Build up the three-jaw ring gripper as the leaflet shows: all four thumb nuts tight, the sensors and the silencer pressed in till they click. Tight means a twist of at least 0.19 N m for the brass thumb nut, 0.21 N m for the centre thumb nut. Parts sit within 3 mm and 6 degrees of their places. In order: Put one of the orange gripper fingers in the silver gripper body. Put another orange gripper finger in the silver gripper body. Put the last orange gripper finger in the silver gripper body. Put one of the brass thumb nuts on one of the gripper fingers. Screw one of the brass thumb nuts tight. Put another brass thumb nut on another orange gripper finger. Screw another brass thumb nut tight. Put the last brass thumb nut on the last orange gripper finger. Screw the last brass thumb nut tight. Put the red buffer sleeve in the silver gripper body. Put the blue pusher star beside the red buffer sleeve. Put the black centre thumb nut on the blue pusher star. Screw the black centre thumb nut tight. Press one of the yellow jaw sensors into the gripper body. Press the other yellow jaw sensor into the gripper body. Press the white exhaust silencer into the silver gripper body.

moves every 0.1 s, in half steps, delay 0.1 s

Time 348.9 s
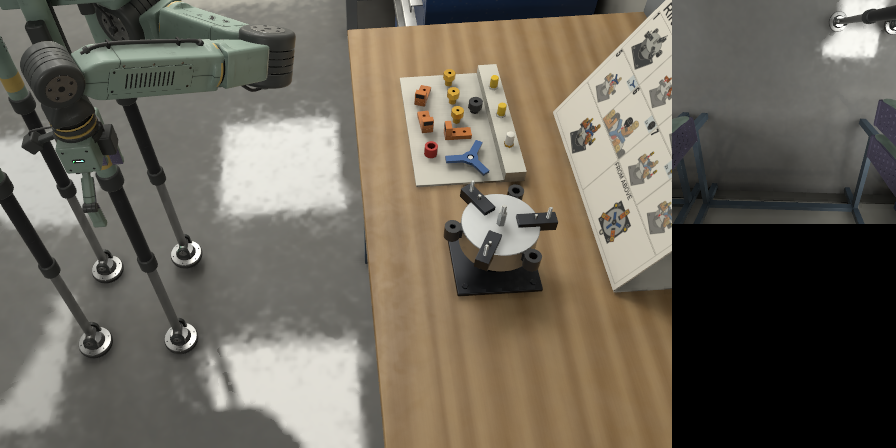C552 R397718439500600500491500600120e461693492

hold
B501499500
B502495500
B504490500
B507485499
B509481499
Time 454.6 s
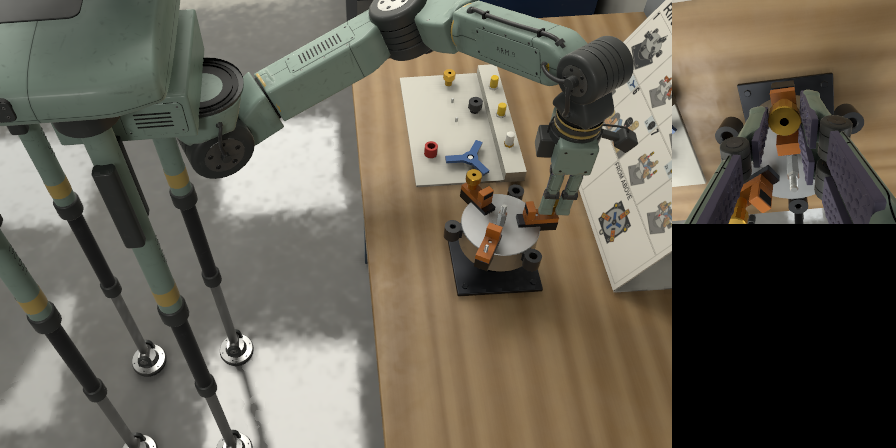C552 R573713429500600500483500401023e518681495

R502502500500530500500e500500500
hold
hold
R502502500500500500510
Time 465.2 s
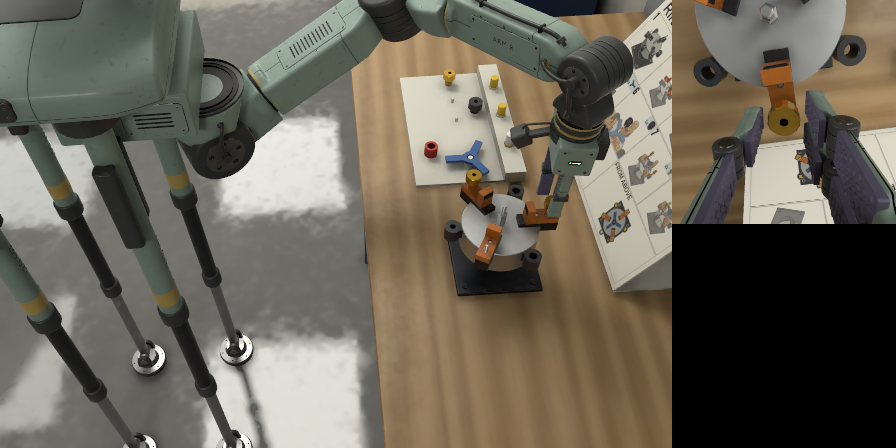C552 R573713429500600500499500600031e514671494

R500500500500380500500
R500500500500382500500e500502500
R500500500500382500500
R500500500500384500500
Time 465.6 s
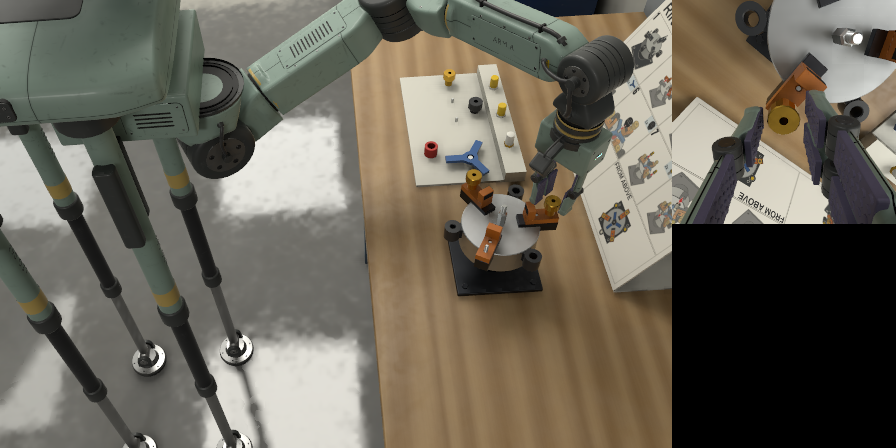C552 R573713429500600500425500566031e514671495

R500500500500382500500e502504500
R500500500500380500500
R500502500500388500500
R500500502502428500500
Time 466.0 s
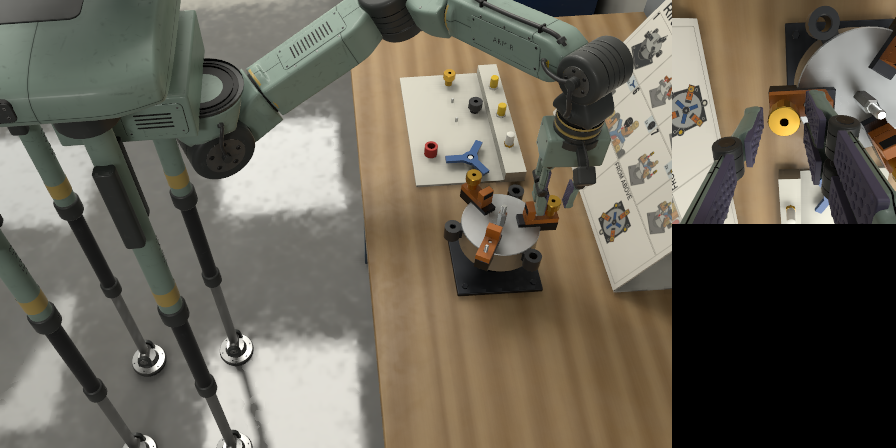C552 R573713429500600500401500488031e514671495

R500498500500472500500
hold
R502500500500500500483
hold
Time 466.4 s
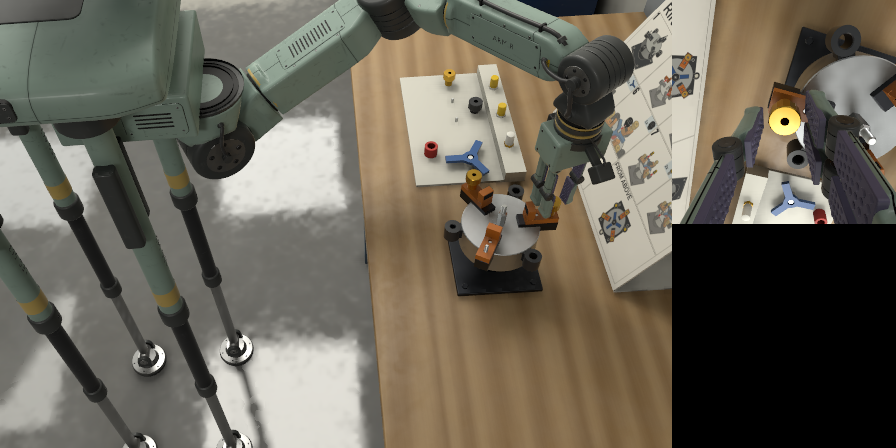C552 R573713429500600500406500467031e513670494

hold
hold
R500500500
hold
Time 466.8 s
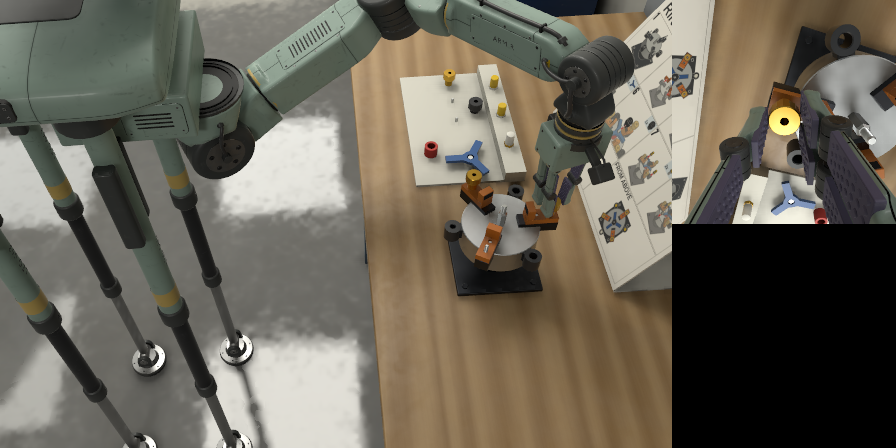C552 R573713429499600500406499467024e513670494

hold
hold
R500500500500508500500
R500500500500546500500
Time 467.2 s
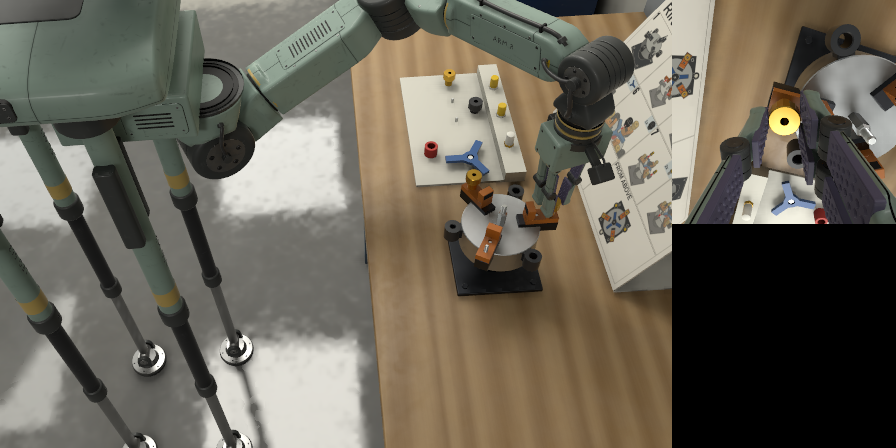C552 R573713429499600500405500467023e513670494

R500500500500590500500e507518503
R500500500500614500500
R500500500500616500500e509522504
R500500500498616500500
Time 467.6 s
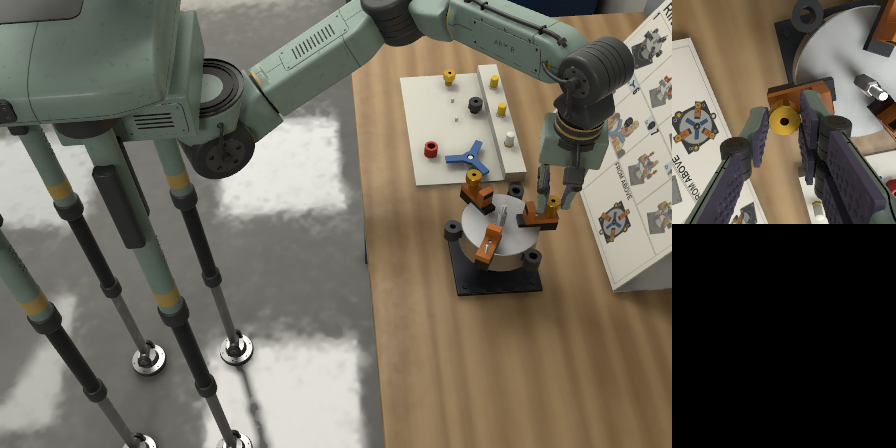C552 R573713429500600500404500528023e515673494

R500500500498620500500e507520503
R500500500500618500500
R500500500500620500500
R500500502500620500500e508520501
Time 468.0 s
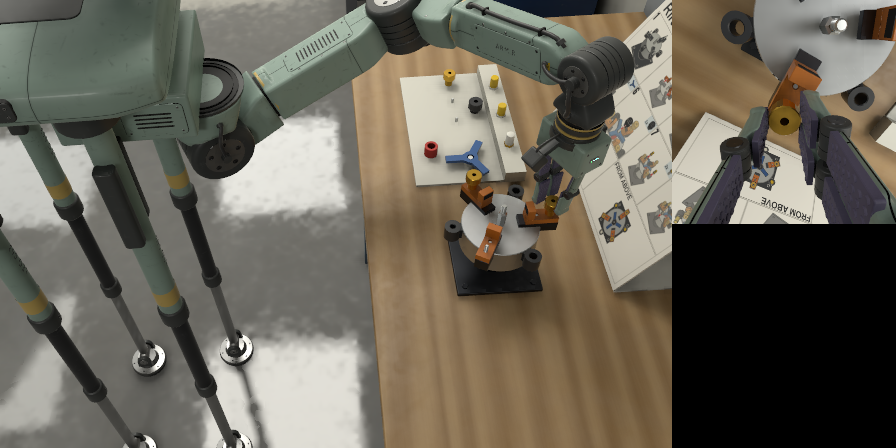C552 R573713429500600500457500590023e517677495

R500500502500616500500
R500500502500618500500e504514501
R500500502500618500500e498494500
R500500502500618500500e495490503
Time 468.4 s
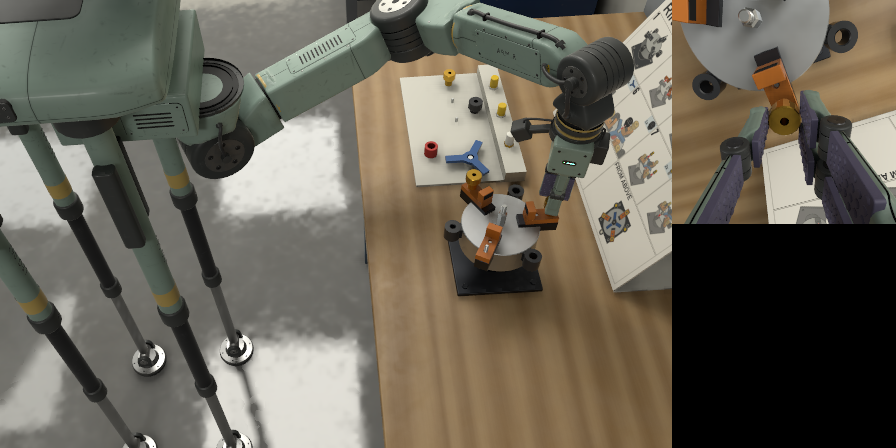C552 R573713429500600500538500593023e519682494

R500500502500618500500
R500500502500620500500e502508500
R500500502500616500500e496492501
R500500502500620500500e495492503
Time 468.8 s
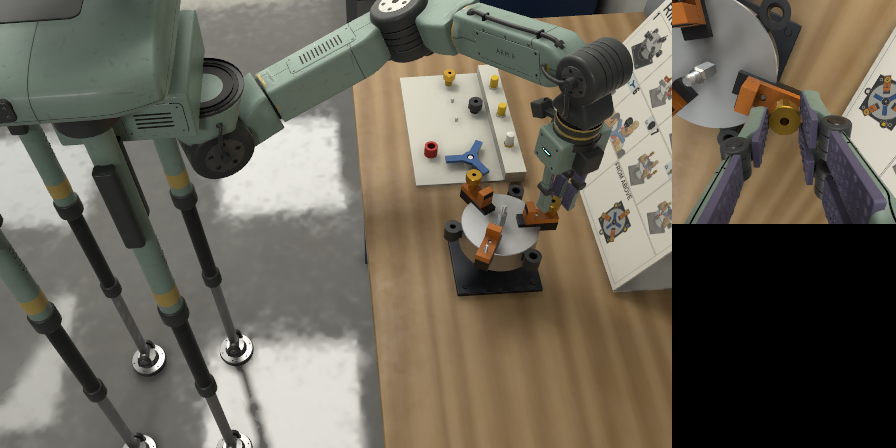C552 R573713429500600500594500534023e518682495

R502500502500618500500
R502500502500618500500e504508499
R502500502500618500500e495492503
R502500502500618500500e495492503
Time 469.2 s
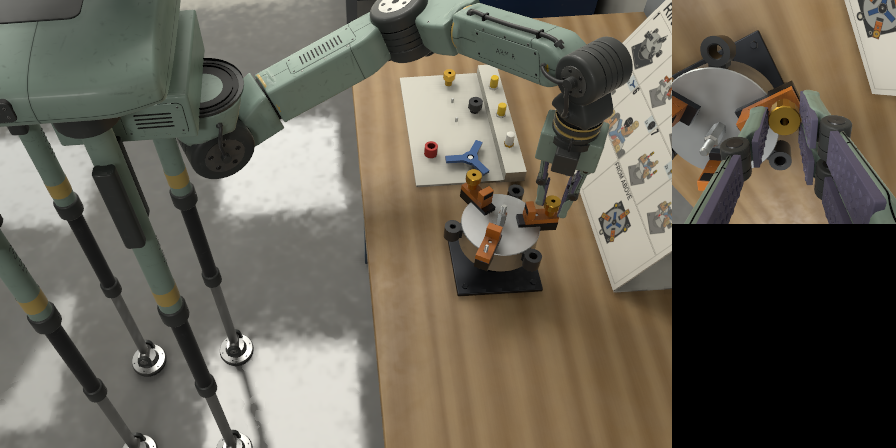C552 R573713429500600500588500453023e518682495

R502500502500620500500
R502500502500618500500e500500500
R502502502500616500500e496488499
R502502500500620500500
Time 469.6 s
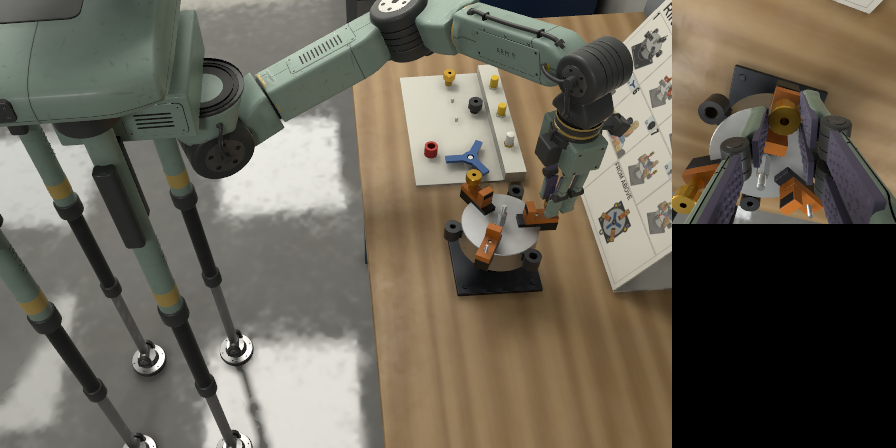C552 R573714429500600500523500403023e518682495

R502502500500610500500e504510499
R502502500500570500500
R502500500500528500500
hold
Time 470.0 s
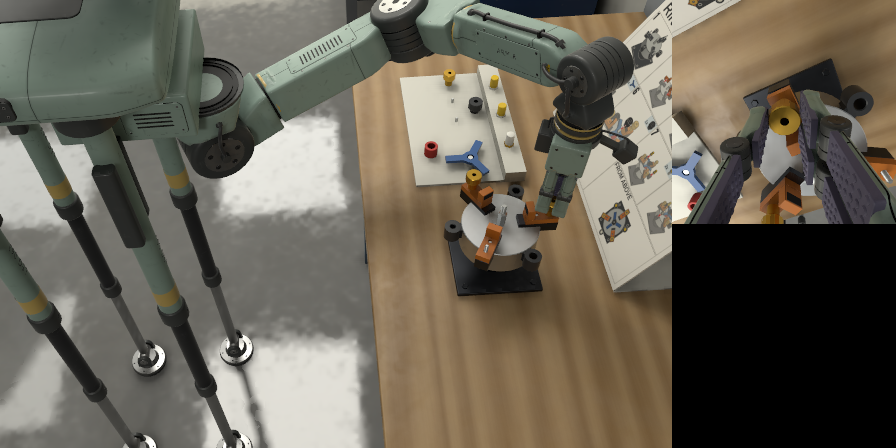C552 R573714429500600500462500407023e519682495

hold
R502500500500498498510
R502500500500498498508
hold
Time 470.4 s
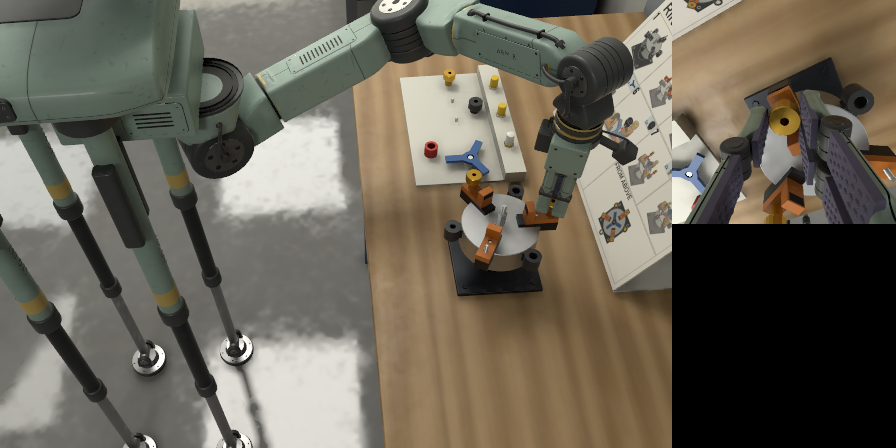C552 R573713429500600500461500408025e519682495

R500502500
R498502500500492500500
R498500500500458500500
R500498500500418500500e494486501
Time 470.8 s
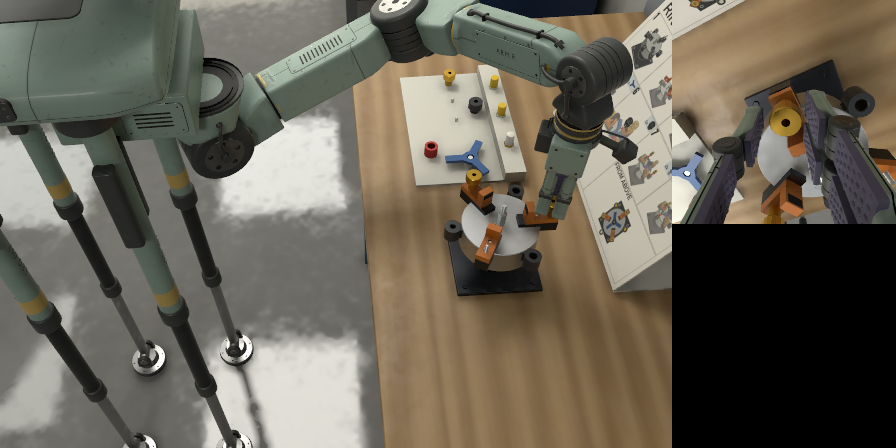C552 R573714429500600500466500406031e519682495

R500498500500396500500
R500498500500390500500e492480500
R500500500500390500500
R500500500500390500500e492478500
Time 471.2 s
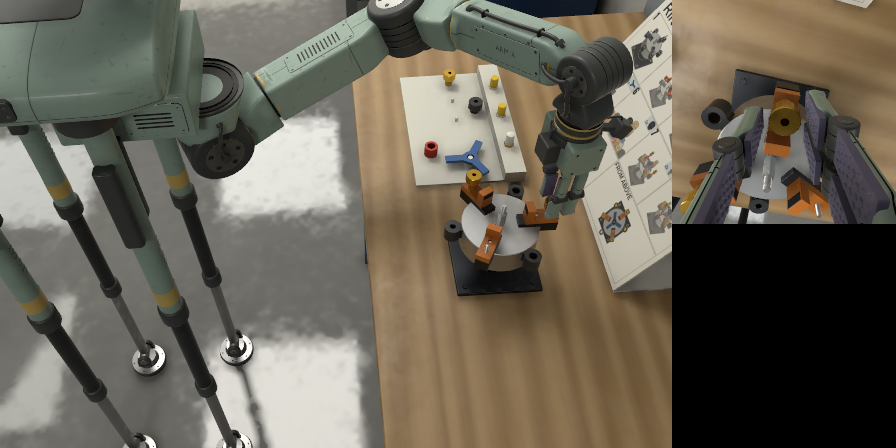C552 R573713429500600500536500407031e517679495

R498500500500390500500
R500500500500390500500e490476500
R500500500500392500500
R500498500500392500500e488478500
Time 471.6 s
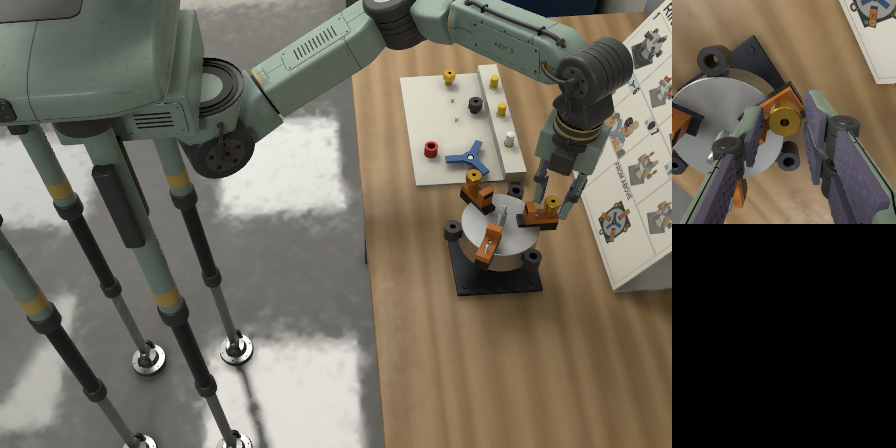C552 R573714429500600501591500460031e516675495

R500500500500392500500
R500500500500390500500
R500500500500392500500e498496502
R500500500500392500500
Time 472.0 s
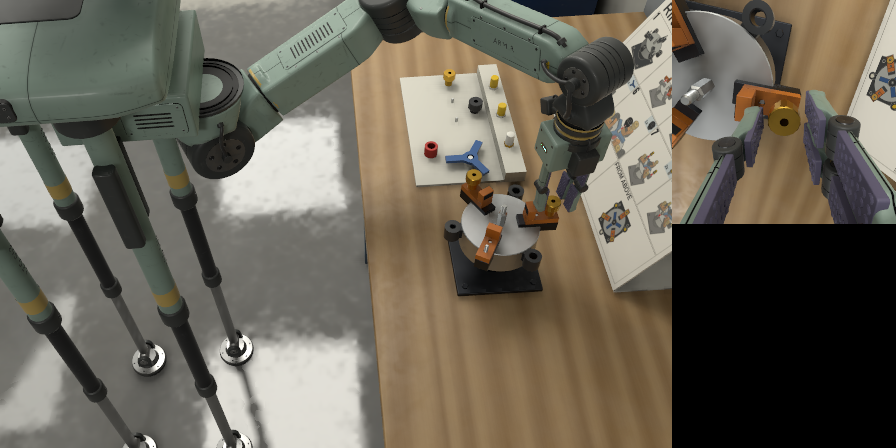C552 R573714429500600500594500534031e514672494

R500500500500392500500e500500502
R500500500500392500500e500504502
R500500500500390500500
R502500500500390500500e500498498
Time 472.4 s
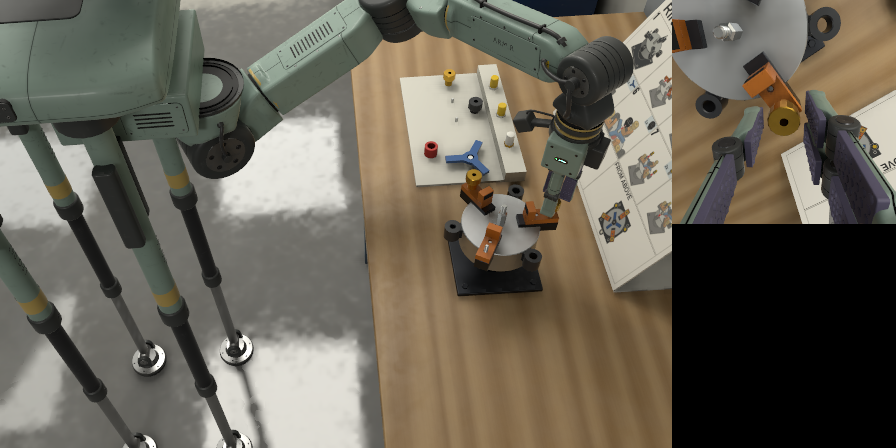C552 R573714429500600500543500590031e514671495

R500498500500392500500e500500500
R500500500500392500500
R500500500500392500500e502504500
R500500500500392500500
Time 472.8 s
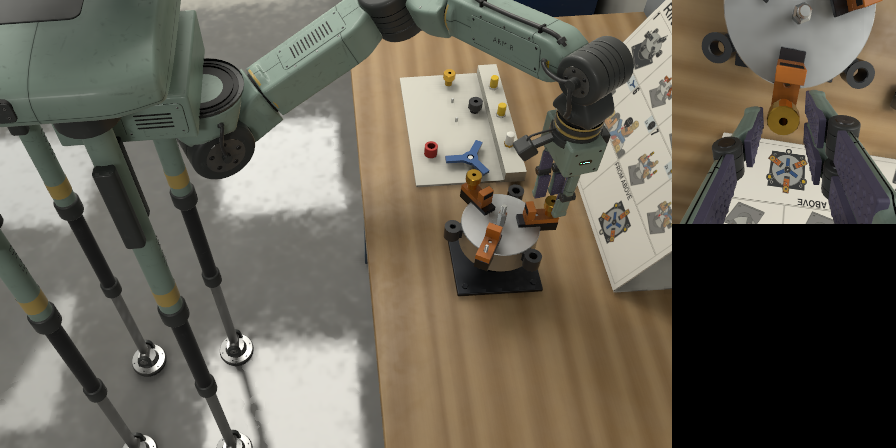C552 R573713429500600500467500595031e514671494

R500500500500392500500
R500500500502390500500e502504500
R500500500500390500500
R500502500500396500500
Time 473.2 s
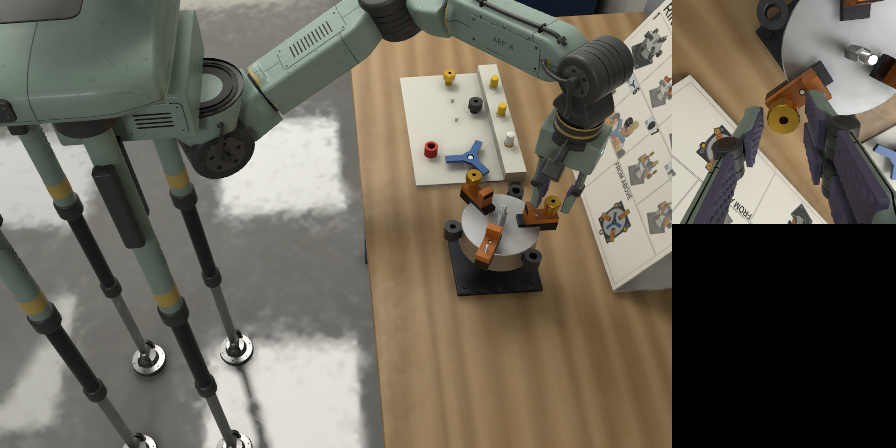C552 R573713429500600500411500546031e514671494

R502500502500434500500
R500498500500474500500
hold
R500500500500500500483
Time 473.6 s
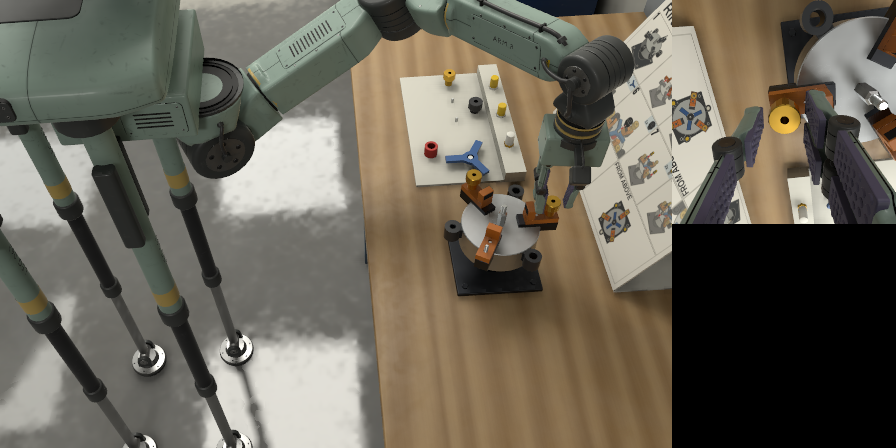C552 R573713429500600500400500507031e514670495

hold
hold
hold
hold
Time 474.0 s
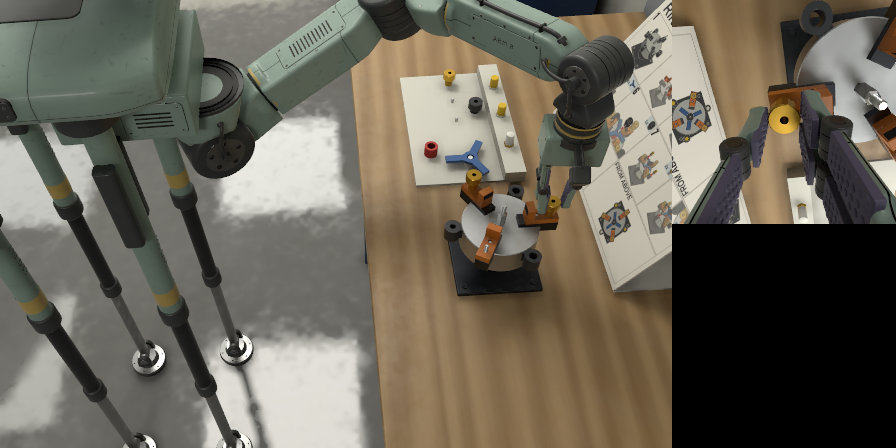C552 R573713429500600500400500507024e514670495

hold
hold
hold
R500500498500508500500
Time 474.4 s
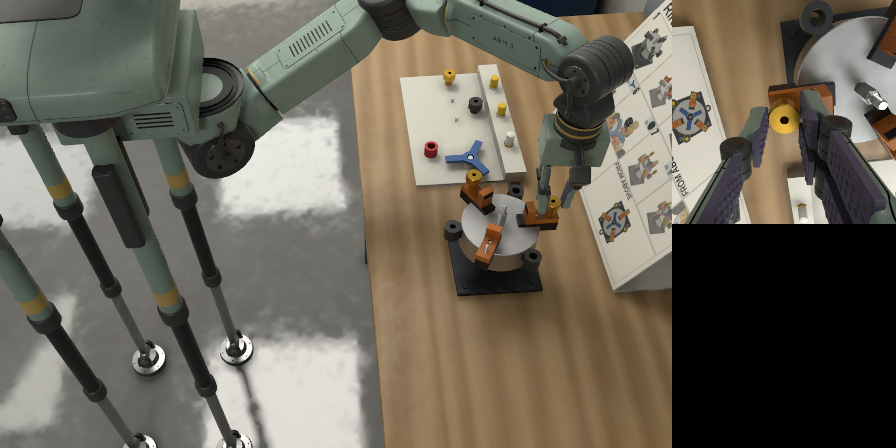C552 R573713429500600500400500508023e514670494

R500500498500542500500e502504498
R500500498500582500500
R500500500500606500500e507520503
R500500500500612500500
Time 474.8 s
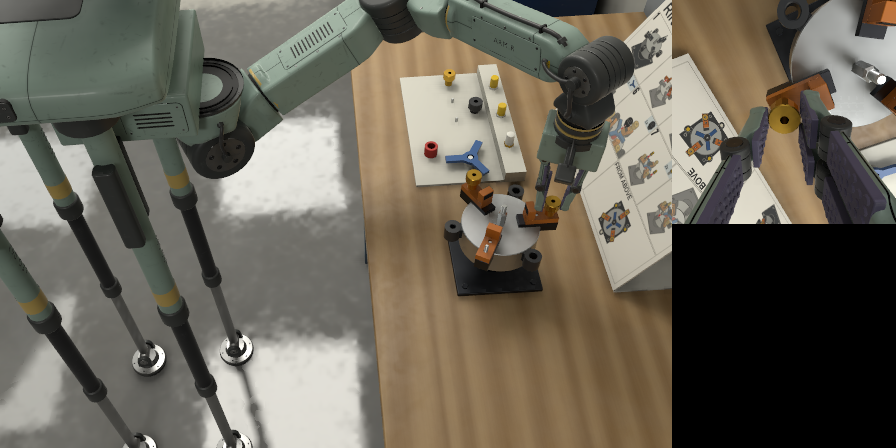C552 R573713429500600500410500544023e514672494

R498502500500610500500e507522503
R498502500500610500500
R498502500500610500500e508520501
R498502500500608502500
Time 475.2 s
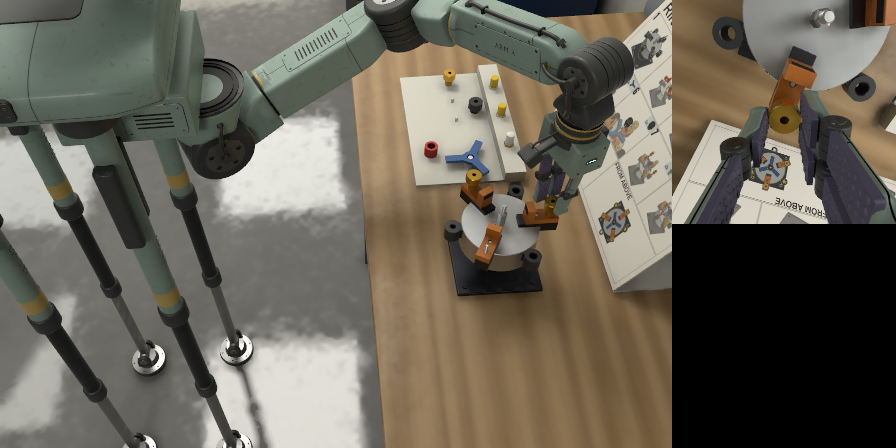C552 R573713429500600500467500594023e516676495

R498502502500610502500e508518500
R498502502500610502500
R498502502500610500500e506516501
R498502502500608500500
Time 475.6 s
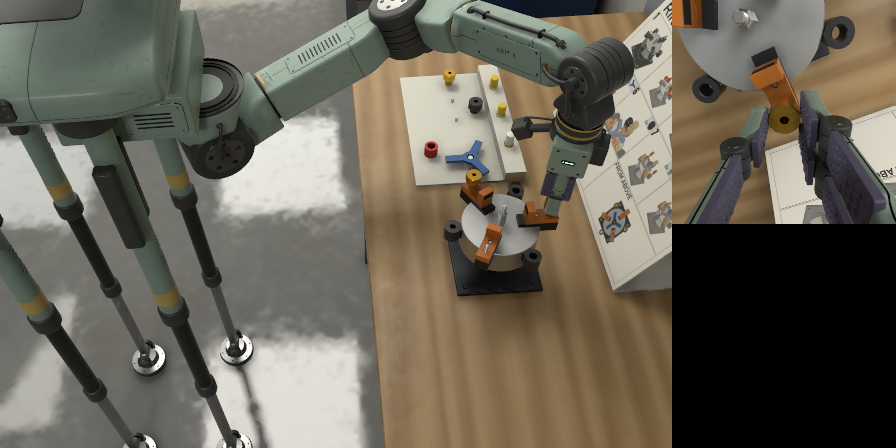C552 R573713429500600500542500591023e518680495

R497502504500610500500e497494504
R499502504500610502500e495490503
R499502504500608502500
R499502504502610500500e504512499
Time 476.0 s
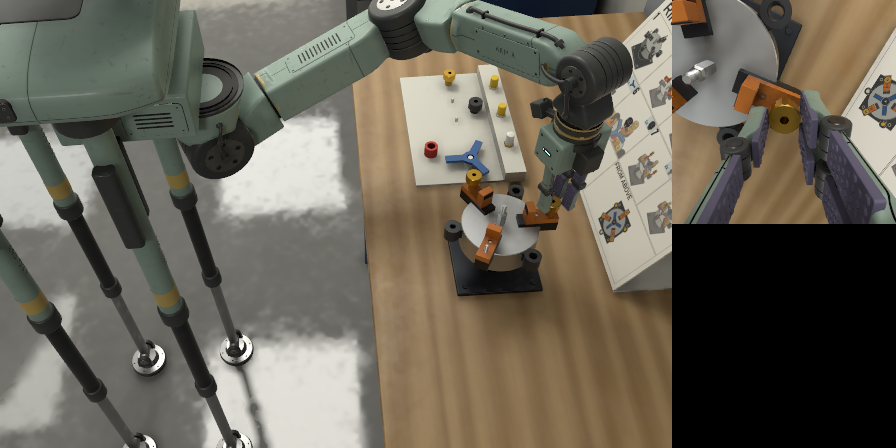C552 R573713429500600500593500536023e518680495

R499502504502610500500e496492501
R501502504500608500500e495488503
R501502504500610500500
R501502504500608500500e504512501
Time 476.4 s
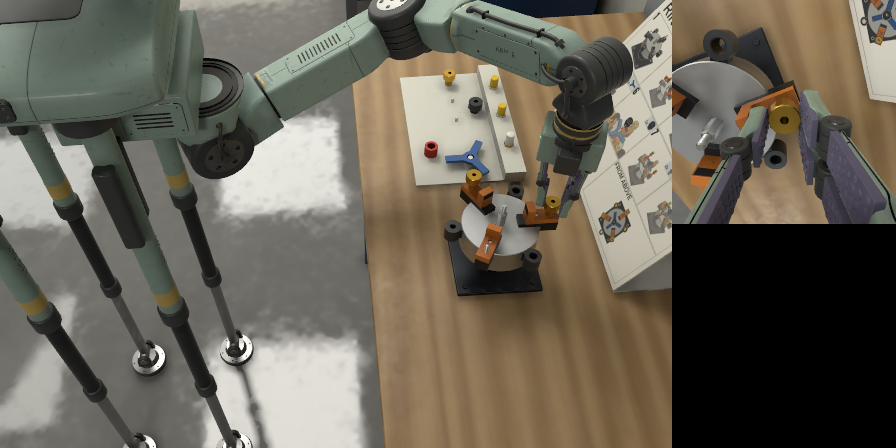C552 R573713429500600499592500460023e518680495

R502502502502610500500e496492499
R502502502502608498500e496488499
R502502502500608498500
R502502502500612500500e504512501
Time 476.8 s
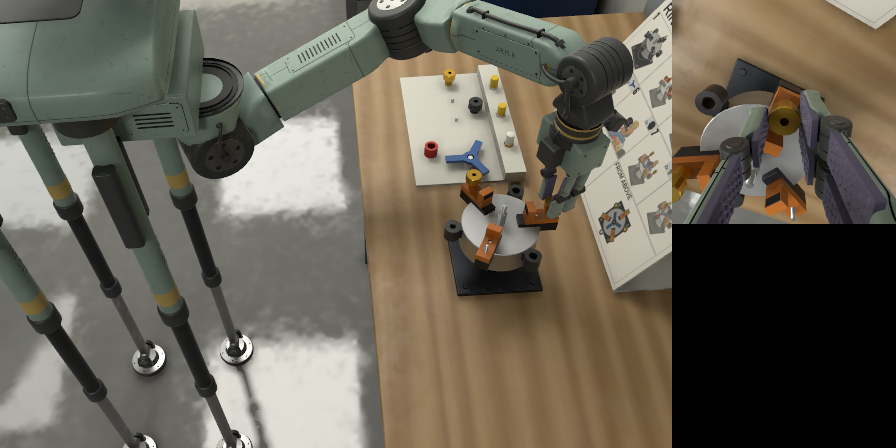C552 R573714429500600500539500408024e518680495

R500502502500614502500e496490501
R500502502500604500500
R502502502500570500500e498496502
hold
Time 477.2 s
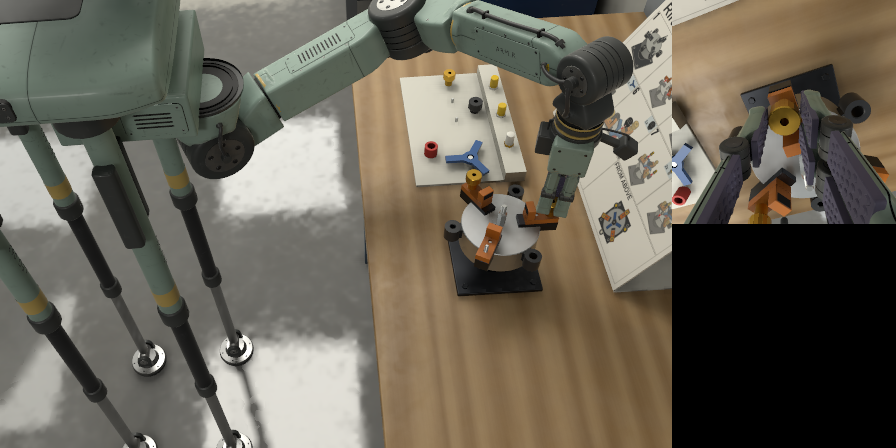C552 R573714429500600500467500406024e518681495

hold
hold
R500500502500502498510
R500500502500502498508
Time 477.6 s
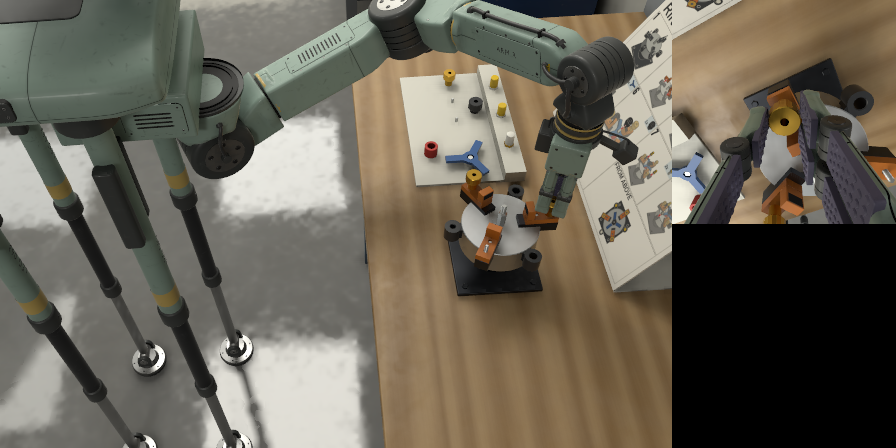C552 R573714429500600500462500407023e518680495

R500500500500500500500
hold
R500492500
R500476502
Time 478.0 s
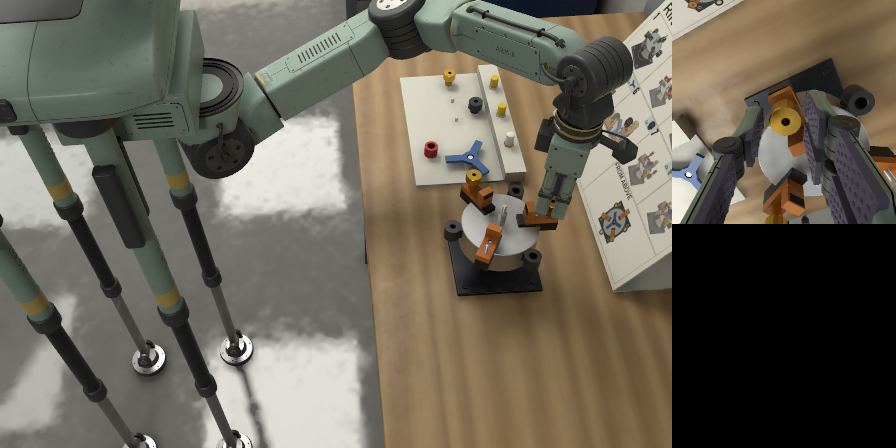C552 R573714429500600500462500408031e518680495

R497458516500498500500
R490450543500494500500
R482462574500488500506e468480553
R478486598500480500500e459490576
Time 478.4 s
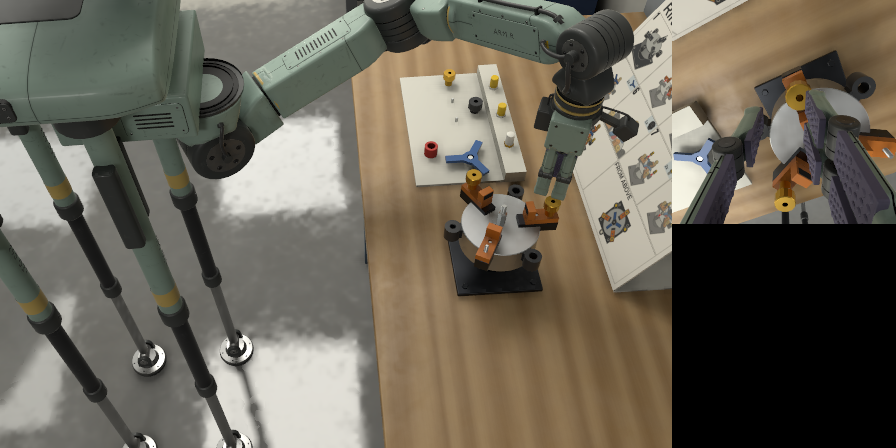C552 R572705435500600500464500407031e516678496

R475506611502476500500e451502588
R474514615502474500500e449512588
R472518615500474502500e446516583
R473522611500474502500e442518579
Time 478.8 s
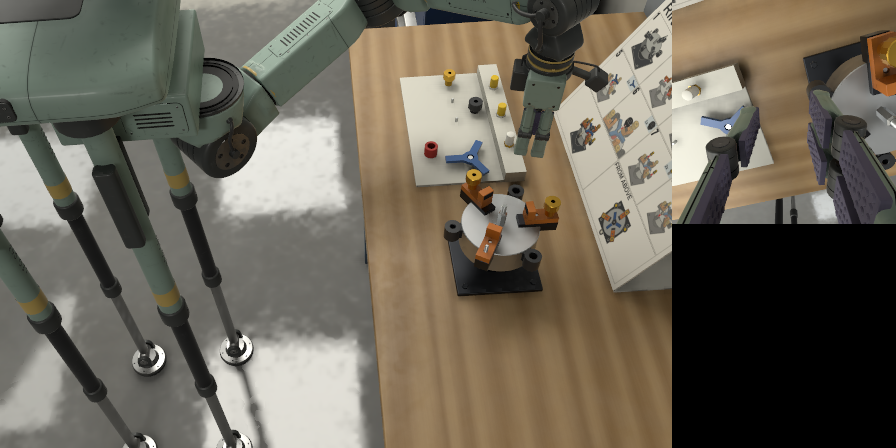C552 R566706457501600500480500402037e506677513

R475528613500474502500e431504575
R475530609500474502500e425492565
R473532613502474500500e423500563
R473532609502474500500e432514556
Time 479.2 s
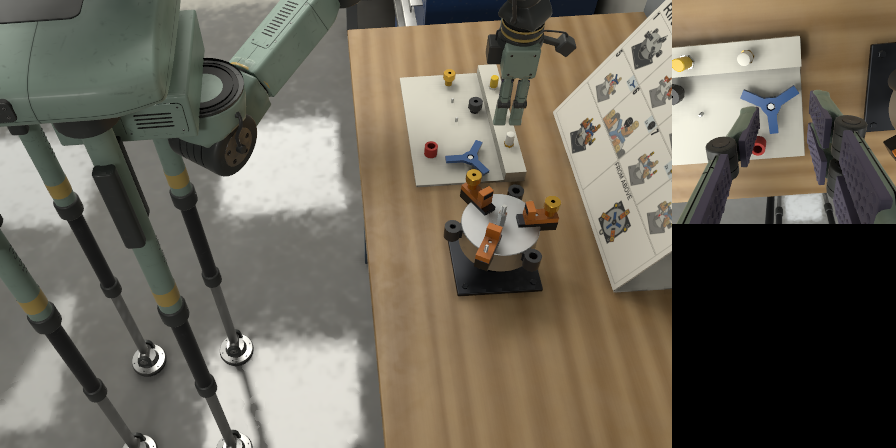C552 R561712480500600500499500400037e492679528

R475534609500474500500e435520551
R475534609500474502500e437522545
R473534609500474502500e435522541
R476534607502476500500e440522536
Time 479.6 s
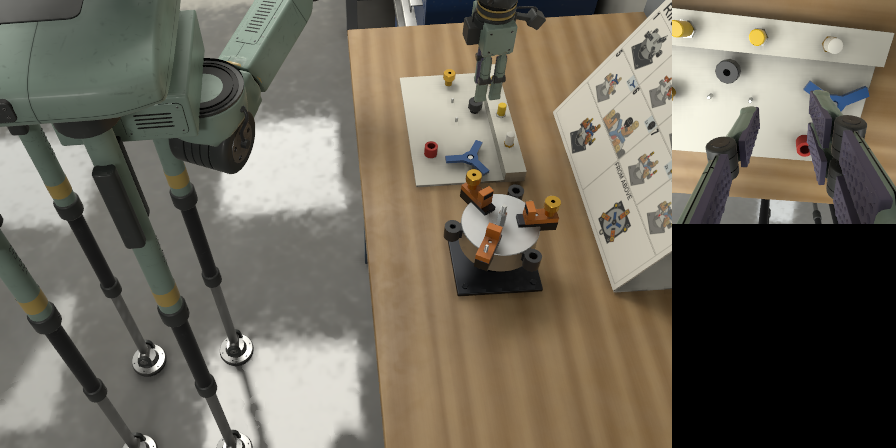C552 R555719503500600500517500401037e478682539

R475536611502474500500e441522532
R473534611500474500500e444522528
R474536605500476500500e449520523
R478540598502478500500e456526520
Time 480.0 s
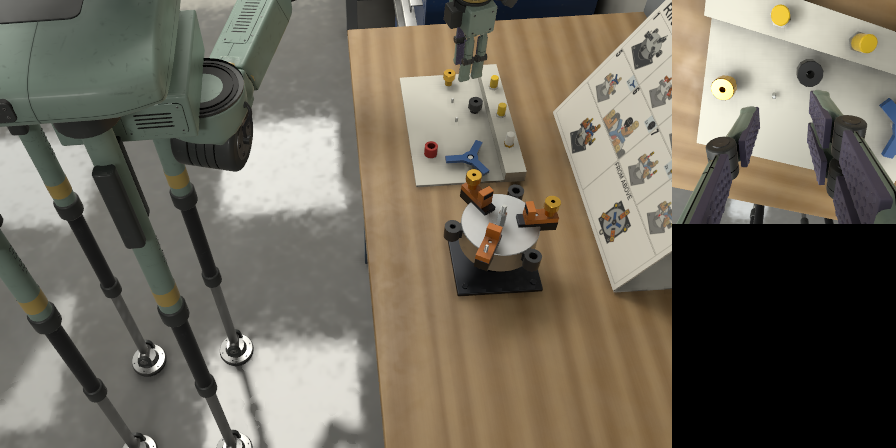C552 R549726525500600499535499406037e466687546

R484546574502484500500e469526514
R490546541e480524510
R497534516e489516506
R499518504
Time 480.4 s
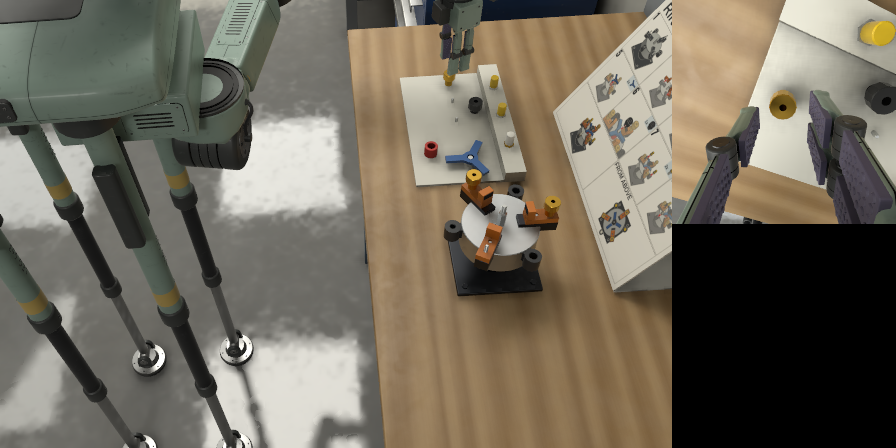C552 R546735538500600500543500410037e458692549

hold
hold
hold
R498510498
R498524498
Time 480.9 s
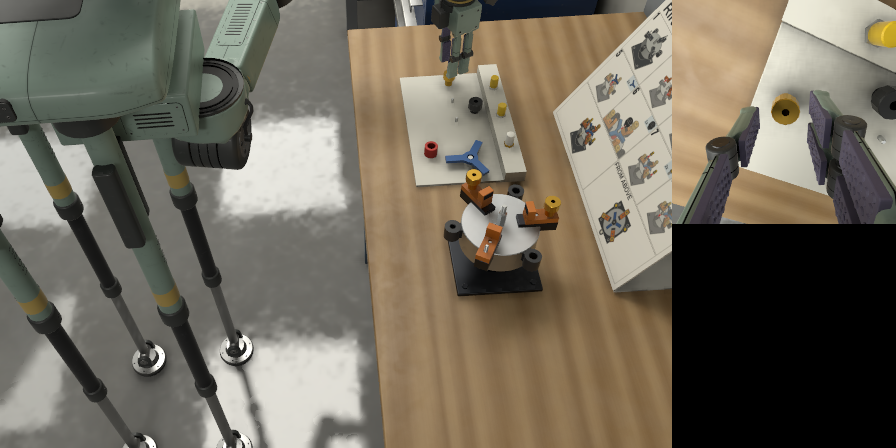C552 R546736538500600500543500410037e458693549

R498530498
R500524500
R500514500
hold
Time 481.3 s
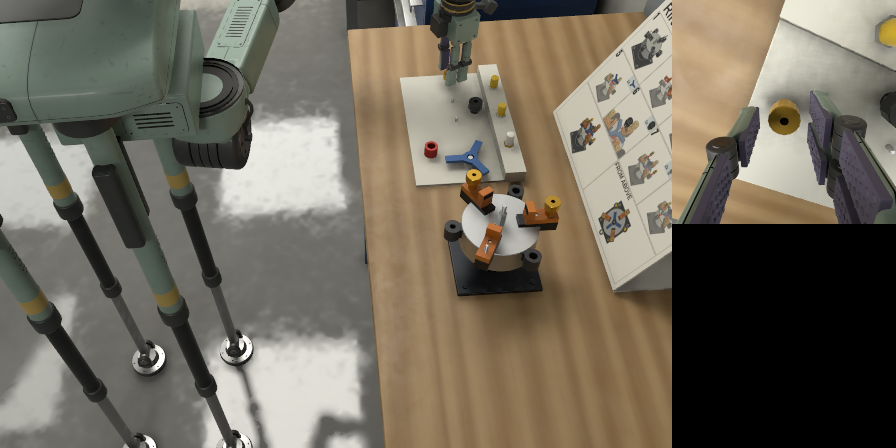C552 R546742538500600500543500410037e458696550

hold
R500500500500498500477
hold
R500500500500500500500
hold
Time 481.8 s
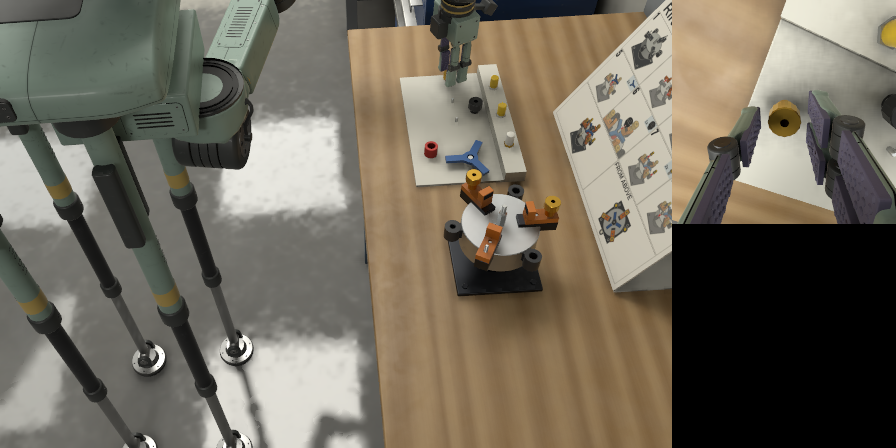C552 R546742538500600500544500410033e458696550

hold
hold
hold
hold
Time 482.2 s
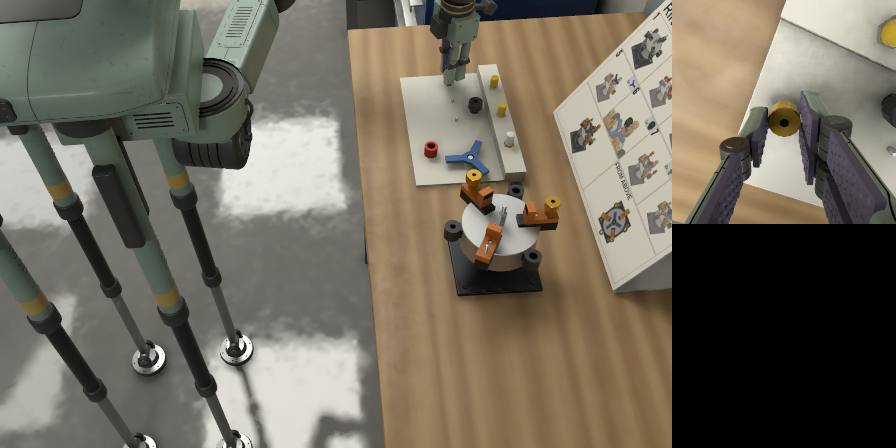C552 R546742538500600500543500410024e458697550

hold
hold
R500484500
R500462498500498500500e499476496
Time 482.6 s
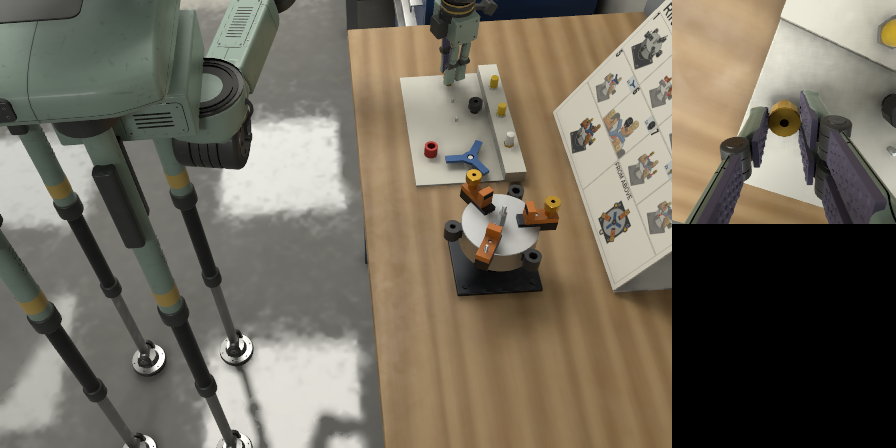C552 R546742538500600500543500410023e458696550

R501434496500484500500e504458491
R500414488500466500500e507448487
R500416457500438500500e511446484
R500428425500414500500e514440480
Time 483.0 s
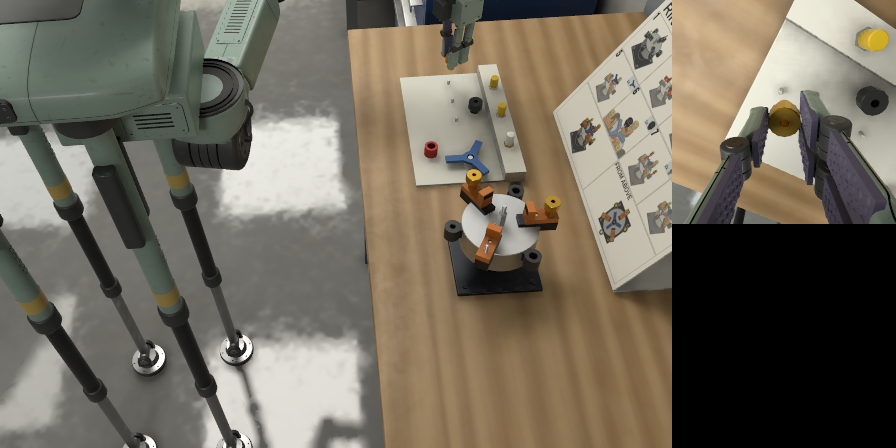C552 R546728536500600500558500418023e458690548

R499448400500402500500e517442477
R498458390500396500500e517440473
R499464388498396500500e518438469
R499464388498396500500e525442466
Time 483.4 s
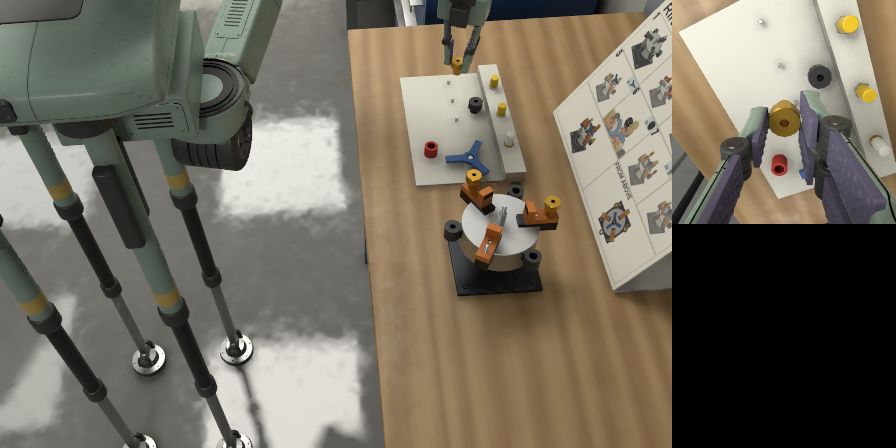C552 R546717516500600501597500474023e461677544

R499464388498396500500e535460468
R498466390498400500500e546484474
R499464386498396500500e558496472
R501464388498396500500e561494469
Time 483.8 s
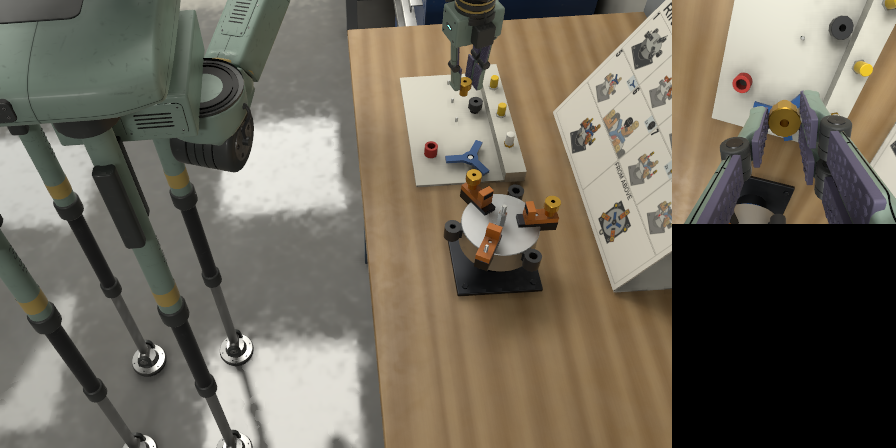C552 R546710493500600501590499545023e468669537

R499466388498398502500e564494463
R499468388498396502500e563486455
R499472386500396500500e567490449
R499478388500398500500e563490445
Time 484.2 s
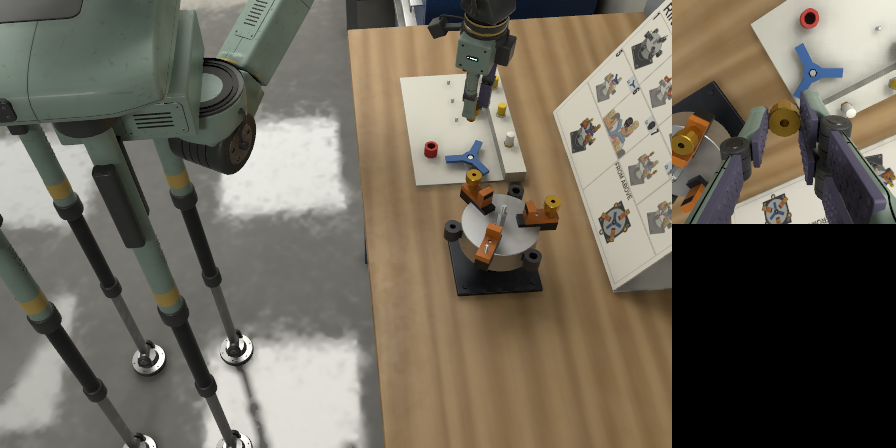C552 R546703470500600500537500593023e481667530

R499486384498396500500e566496441
R500492382498396500500e567500435
R500496382500396500500e566502431
R498498384500398500500e565506427
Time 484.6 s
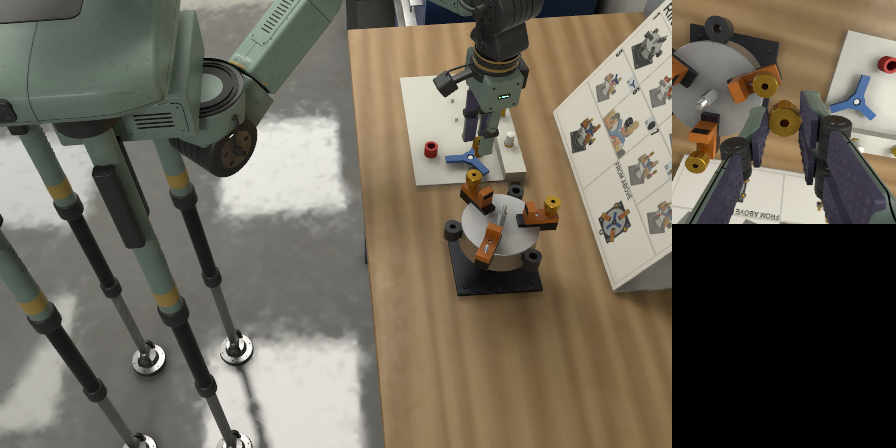C552 R546700446500600500466500594023e495665518

R498500384500396498500e560504422
R499502384498398498500e552502418
R500514392498406498500e539498424
R499526410498424500500e539512434
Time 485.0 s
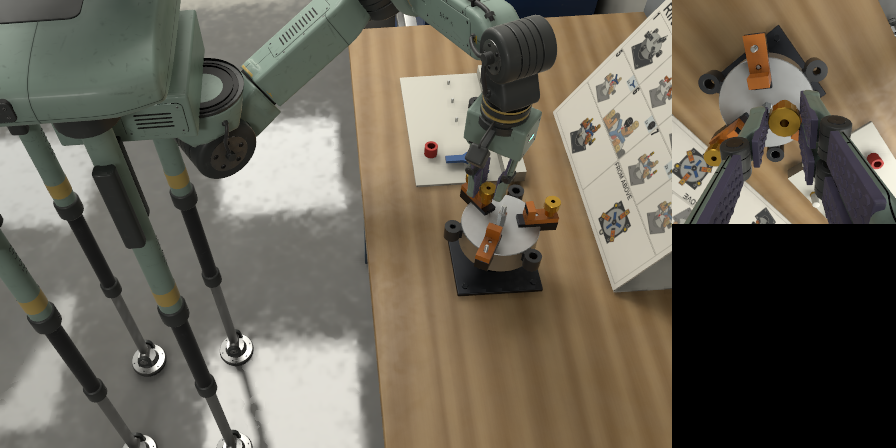C552 R546701422500600501413499549023e507666501

R498538445498454500500e529522465
R501540476498480500500e518524491
R501528494e506514503
hold
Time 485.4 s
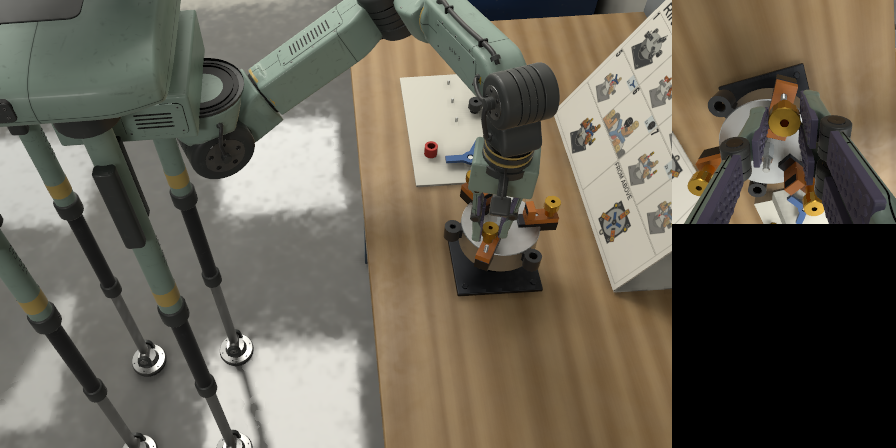C552 R546708412500600500402500522023e513669493

hold
hold
R502508500
R502518500
